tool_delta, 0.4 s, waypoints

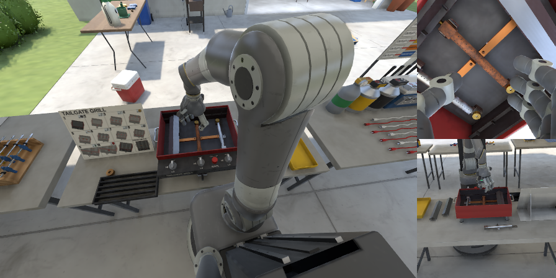R -75 553 488, -6 100 3, -78 -7 63, 68, tips 0 -47 176, 30 45 178, 0 44 178, -30 45 178. Base. Head -15 55. Camera 773, 0 82 57, 100 0 0

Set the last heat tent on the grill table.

R544562518495505445499t500500500i500500500m500500500r500500500 B500500500 E499500
